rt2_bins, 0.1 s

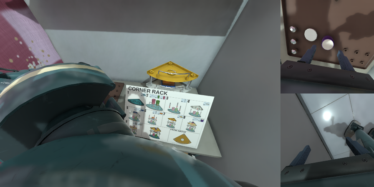R 32 -377 444, 1 -3 -100, -53 85 -3, 110. L 123 604 904, 0 0 -100, 73 68 0, 66. Base. Head 52 46. Camera 80 63 1387, 43 55 -72, 78 -62 0

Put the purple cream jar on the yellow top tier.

0 128 128 128 128 128 128 0 128 128 127 128 128 128 101 128 128 128 128 128
